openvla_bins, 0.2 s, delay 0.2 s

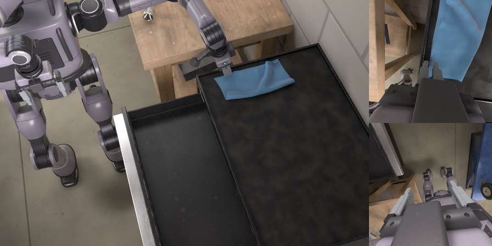R -411 -83 1285, 5 50 86, -96 26 -9, 94. L 144 -182 1482, 28 42 86, 28 82 -50, 13. Camera 2187, -5 -50 -86

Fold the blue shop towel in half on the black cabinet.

128 128 128 128 128 128 255 128 128 128 128 127 128 36
